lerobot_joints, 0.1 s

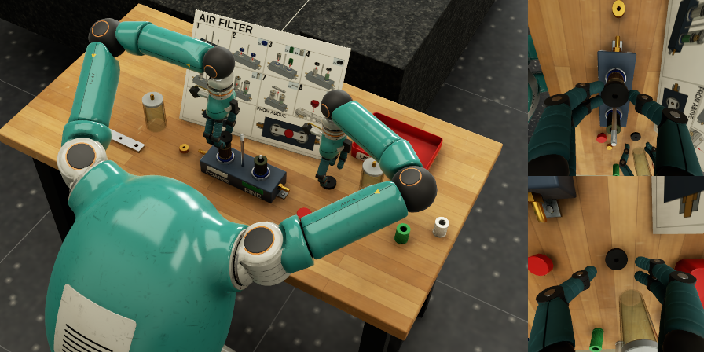R joints 128 75 -89 111 105 -83 62, 485 -193 890, 0 0 -100, 100 0 0, 54, tips 0 -36 146, 12 35 146, -12 34 146. L joints 131 57 -70 117 -67 95 91, 396 61 971, 0 -1 -100, 100 0 0, 33, tips 0 25 145, 12 -24 146, -12 -25 146. Torso joints 355. Base. Camera -653 -660 2337, 55 32 -77, 50 -86 0
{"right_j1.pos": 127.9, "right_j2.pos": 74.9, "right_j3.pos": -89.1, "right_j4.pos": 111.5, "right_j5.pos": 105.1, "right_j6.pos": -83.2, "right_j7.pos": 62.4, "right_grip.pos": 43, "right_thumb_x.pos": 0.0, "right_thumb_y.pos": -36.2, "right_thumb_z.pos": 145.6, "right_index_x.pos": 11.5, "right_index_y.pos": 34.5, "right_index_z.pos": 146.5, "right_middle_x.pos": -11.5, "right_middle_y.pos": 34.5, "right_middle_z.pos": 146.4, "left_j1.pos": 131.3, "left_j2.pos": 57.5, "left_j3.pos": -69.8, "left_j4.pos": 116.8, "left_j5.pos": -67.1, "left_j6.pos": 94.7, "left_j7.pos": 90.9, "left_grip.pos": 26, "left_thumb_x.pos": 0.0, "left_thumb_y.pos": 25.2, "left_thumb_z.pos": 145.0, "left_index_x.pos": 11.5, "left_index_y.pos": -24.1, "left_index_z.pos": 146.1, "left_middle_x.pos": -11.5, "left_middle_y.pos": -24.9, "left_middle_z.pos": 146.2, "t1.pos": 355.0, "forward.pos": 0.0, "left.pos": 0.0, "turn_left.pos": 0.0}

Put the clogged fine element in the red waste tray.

{"right_j1.pos": 128.4, "right_j2.pos": 74.3, "right_j3.pos": -88.7, "right_j4.pos": 112.2, "right_j5.pos": 105.6, "right_j6.pos": -83.6, "right_j7.pos": 63.9, "right_grip.pos": 39, "right_thumb_x.pos": 0.0, "right_thumb_y.pos": -32.2, "right_thumb_z.pos": 145.6, "right_index_x.pos": 11.5, "right_index_y.pos": 31.5, "right_index_z.pos": 146.5, "right_middle_x.pos": -11.5, "right_middle_y.pos": 31.5, "right_middle_z.pos": 146.4, "left_j1.pos": 131.5, "left_j2.pos": 58.3, "left_j3.pos": -69.3, "left_j4.pos": 116.9, "left_j5.pos": -66.4, "left_j6.pos": 95.3, "left_j7.pos": 90.4, "left_grip.pos": 13, "left_thumb_x.pos": 0.0, "left_thumb_y.pos": 17.2, "left_thumb_z.pos": 142.9, "left_index_x.pos": 11.5, "left_index_y.pos": -19.4, "left_index_z.pos": 144.7, "left_middle_x.pos": -11.5, "left_middle_y.pos": -18.4, "left_middle_z.pos": 144.8, "t1.pos": 355.0, "forward.pos": -0.1, "left.pos": -0.1, "turn_left.pos": 0.0}
